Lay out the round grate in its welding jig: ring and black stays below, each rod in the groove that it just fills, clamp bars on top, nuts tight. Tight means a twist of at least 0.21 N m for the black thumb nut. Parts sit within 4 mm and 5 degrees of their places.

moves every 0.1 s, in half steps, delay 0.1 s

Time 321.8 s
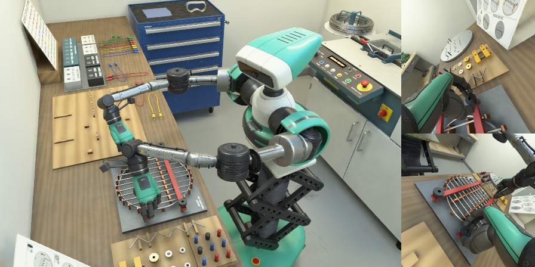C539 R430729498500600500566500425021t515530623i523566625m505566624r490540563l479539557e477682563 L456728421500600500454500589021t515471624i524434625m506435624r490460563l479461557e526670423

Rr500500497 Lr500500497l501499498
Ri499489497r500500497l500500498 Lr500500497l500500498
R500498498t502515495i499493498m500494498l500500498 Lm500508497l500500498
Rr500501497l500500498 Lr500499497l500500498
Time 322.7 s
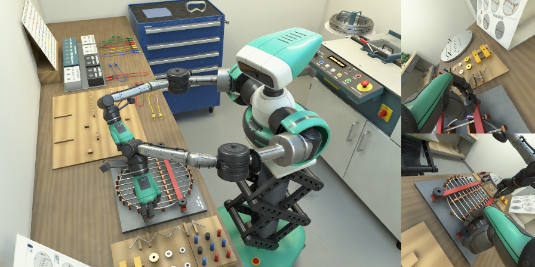C539 R430729498500600500565500424021t515529624i524566625m506565625r490541557l479541551e477682562 L456728421500600500455500589021t515472624i524435625m506436624r490459557l479460552e526670423

R500498498500588500500t502524492i498487496m500490496 L500498498500590500500r499499499l500499499e550470436
R502498500498606500500r500501500 L502500499500608500500
R502498499498608501500 L502500499500608500500
R500498498498602501500t502521493i497489497m500491497 L500500498502600500500e568486436
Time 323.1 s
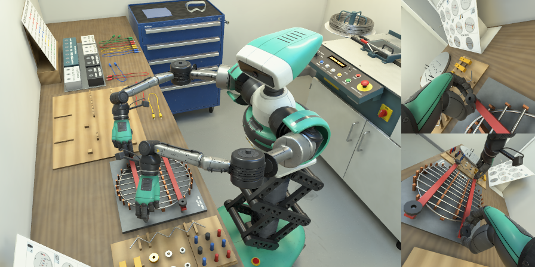C539 R430729498500600501498501400020t515529624i525565625m506564624r490543556l478542551e481681585 L456728421500600500526500597021t516471624i524435625m506436624r490458556l478458551e539665408

R500496498498592500500t503524492i497488497m500490497 L500500498502594500500
R500498498498588500500e512468527 L500500498500590500500
R500498498498588500500m500490496 L502500500500590500500
R500498498498590500500t503525491i498488496e497488493 L502500500502590500500e558516462
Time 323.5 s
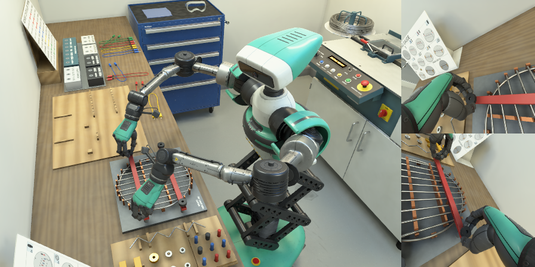C539 R430729498500600500443500418020t514529624i524565625m506564625r490543556l478542551e484677592 L456728421501600499575500566021t516471624i524435625m506436624r490458556l478458551e549665400

R500498498498592500500 L502500500502592500500
R500498498500594500500 L502500500501594502500
R499498498500594500500 L502500500501594502500e526520484
R499498498500590500500 L502498500502590500500t501478492i498513496r500499499
